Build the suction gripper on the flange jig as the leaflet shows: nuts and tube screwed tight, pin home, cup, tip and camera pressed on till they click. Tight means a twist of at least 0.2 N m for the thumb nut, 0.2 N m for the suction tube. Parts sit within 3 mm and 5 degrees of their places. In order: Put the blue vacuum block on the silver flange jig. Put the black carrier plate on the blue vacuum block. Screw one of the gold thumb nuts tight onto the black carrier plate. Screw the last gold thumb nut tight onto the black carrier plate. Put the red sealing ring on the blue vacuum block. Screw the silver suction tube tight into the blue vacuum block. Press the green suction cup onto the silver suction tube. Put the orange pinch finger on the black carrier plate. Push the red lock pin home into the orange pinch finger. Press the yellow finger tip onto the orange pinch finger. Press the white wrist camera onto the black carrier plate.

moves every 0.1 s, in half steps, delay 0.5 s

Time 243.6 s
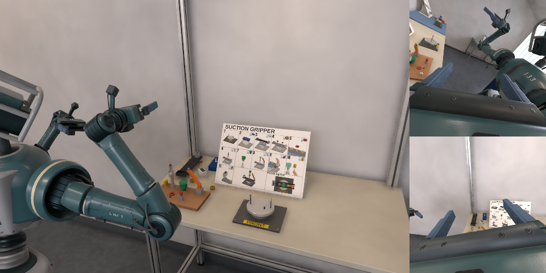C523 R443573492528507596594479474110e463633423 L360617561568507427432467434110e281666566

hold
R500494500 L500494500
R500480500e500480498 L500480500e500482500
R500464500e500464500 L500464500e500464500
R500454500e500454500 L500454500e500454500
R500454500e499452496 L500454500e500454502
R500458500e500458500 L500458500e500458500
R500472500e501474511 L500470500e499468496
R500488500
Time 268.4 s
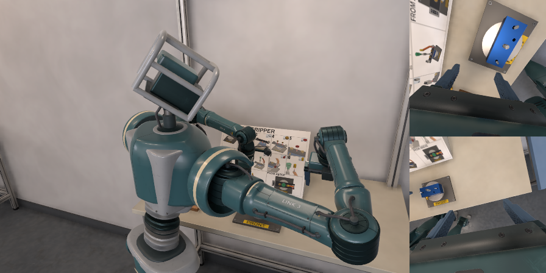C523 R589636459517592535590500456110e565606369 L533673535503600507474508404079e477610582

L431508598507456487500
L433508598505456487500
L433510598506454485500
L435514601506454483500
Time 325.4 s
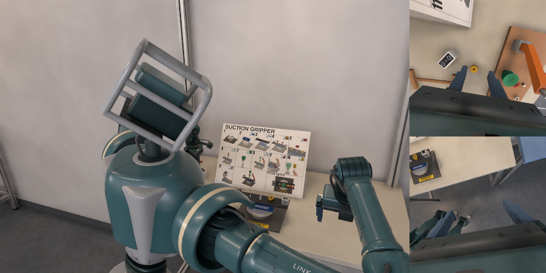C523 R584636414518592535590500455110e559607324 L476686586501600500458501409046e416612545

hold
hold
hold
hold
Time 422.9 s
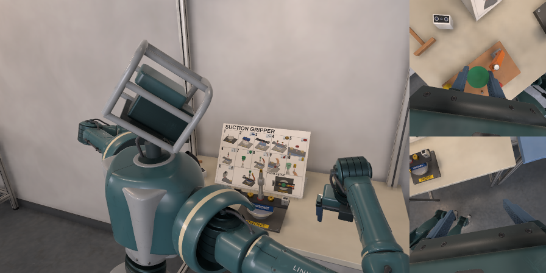C523 R584636414518592535590500455110e559608325 L465676567534594510526501403040e382607527

L596454442504520501500e577488547
Re502500500 L596458440502520500500e584482542
L597462438502518500500e591480540
L597466438502516500500e596484535
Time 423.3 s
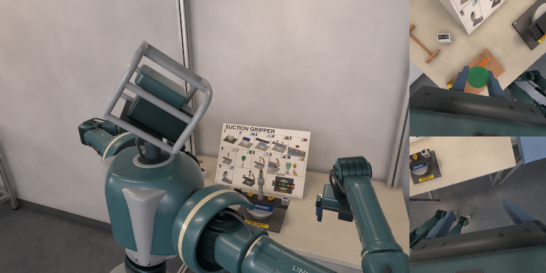C523 R584636414518592535590500455110e559607325 L473657562533594508518502402040e385607530

L598470439500514500500e602480528
L598474439499510498500
L601478437499506498500
L601482435498504500500
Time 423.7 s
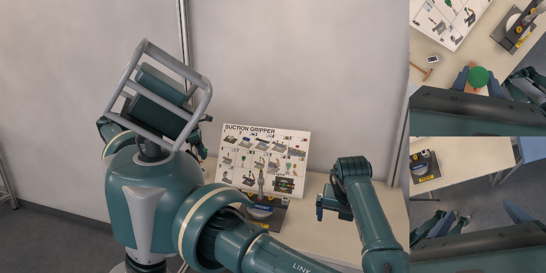C523 R584636414518592535590500455110e559607325 L493647549534594505502505400040e401605540

L599486437496500499500
L596488440494498499500
L586492446494496499500e594482481
L575500451496496499500
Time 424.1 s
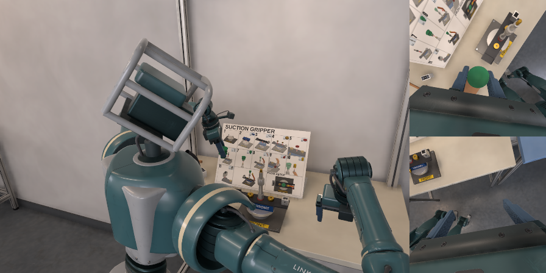C523 R584636414518592535590500455110e559607325 L514641536534594502492505400040e423601546

L550516467
L524530486498498500500
L507524498
hold
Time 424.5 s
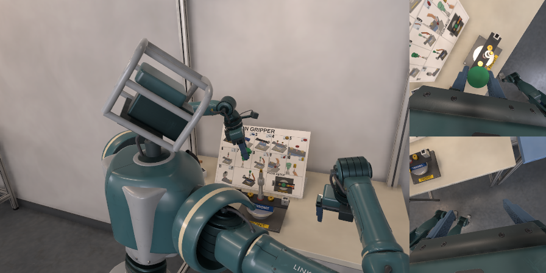C523 R584636414518592535590500455110e559607325 L535637523534594499491502400040e447599546

hold
hold
hold
hold
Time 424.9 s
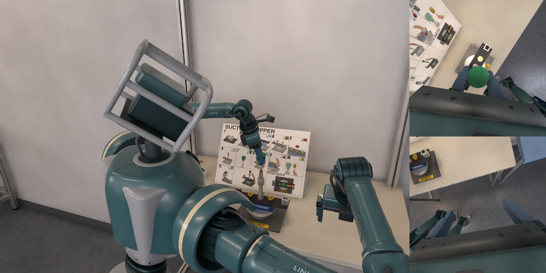C523 R584636414518592535590500455110e559608325 L547640516534594498493500400040e459598542

hold
L500510498
L499518498
L498520500
L500514500
L500512500
L500514500
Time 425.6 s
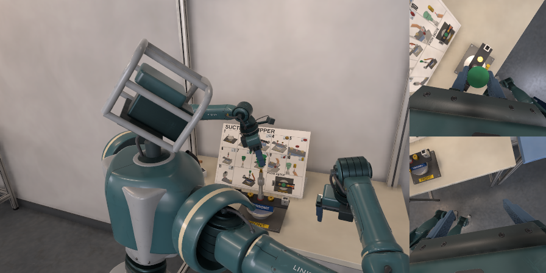C523 R584636414518592535590500455110e559608325 L547641516534594498494500400040e459598543

L498512500
hold
hold
L500506500
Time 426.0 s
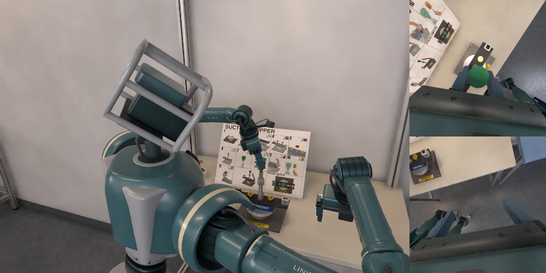C523 R584636414518592535590500455110e559608325 L547645516534594498494500400040e458600543

L500512500
L500514498
L500516498
hold
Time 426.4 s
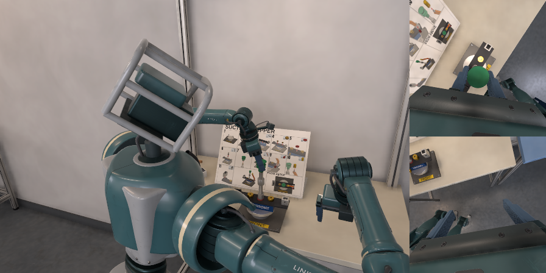C523 R584636414518592535590500455110e559608325 L547647516534594498494500400040e458601543

L500516500498500501500
hold
hold
L500512500
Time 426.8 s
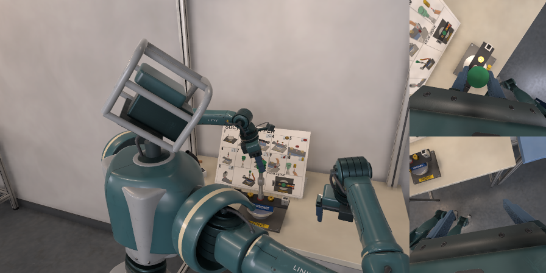C523 R584636414518592535590500455110e559608325 L547648516534594499494501400040e459601543

L498506500
L498502500
L498498500
L498496500
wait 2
L498496500498500500514
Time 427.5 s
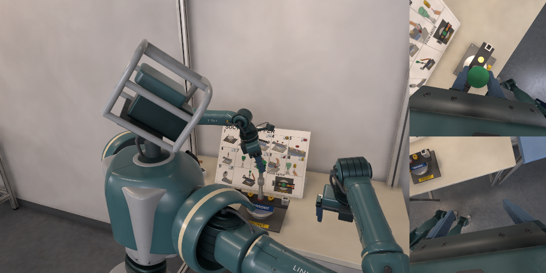C523 R584636414518592535590500455110e559608325 L547648516535594499494501400040e458601543

L498496500498500500512
hold
hold
hold
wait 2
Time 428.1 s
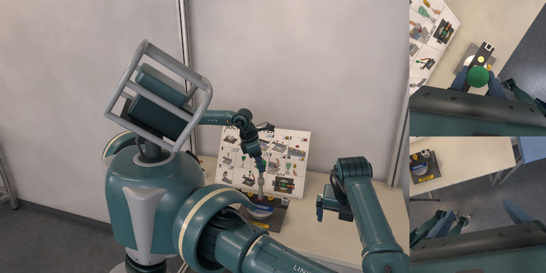C523 R584636414518592535590500455110e559608325 L547648516534594499494501400043e458601543

hold
L500474500
L500448500500500500486
L493428504501502502500
L481430511503504505500
L450458533504512507500
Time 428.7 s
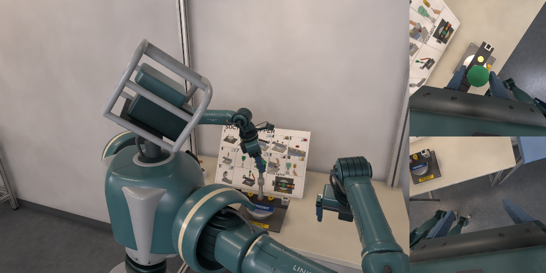C523 R584636414518592535590500456110e559608325 L547647516534594498494500400052e458601543

L416492555506520510500
L399512565507522512500
L397520564507522514500
L399526563506520516500e413510509
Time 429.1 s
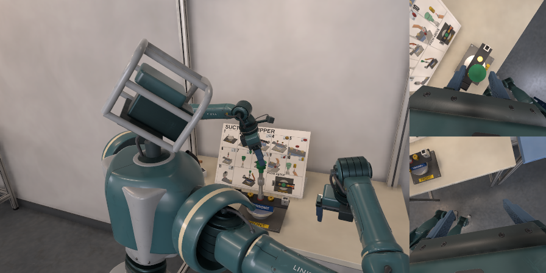C523 R584636414518592535590500455110e559608325 L546638516534594498493500400052e458597543

L401530563504518516500e417510503
L401534563505516514500
L401540563503514513500
L403544562502510515500
